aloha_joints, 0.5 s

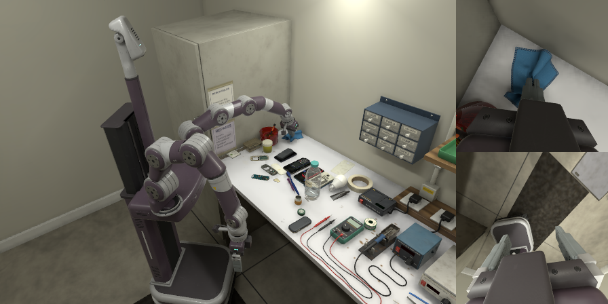R joints 17 16 43 101 2 19 -19, 368 -271 28, 0 0 -100, 0 -100 0, 94. L joints 41 70 7 42 -16 37 34, 529 650 29, 18 38 -91, 90 -44 0, 3. Torso joints 627. Camera 563 -998 1030, -22 80 -56, 97 20 -9
[0.713, 1.230, 0.128, 0.742, -0.282, 0.652, 0.587, 0.03, 0.292, 0.285, 0.757, 1.769, 0.036, 0.333, -0.327, 1.00, 0.627]

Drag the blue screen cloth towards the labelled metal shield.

[0.635, 0.837, 0.268, 1.077, -0.362, 0.596, 0.739, 0.00, 0.293, 0.285, 0.758, 1.769, 0.037, 0.333, -0.328, 1.00, 0.627]
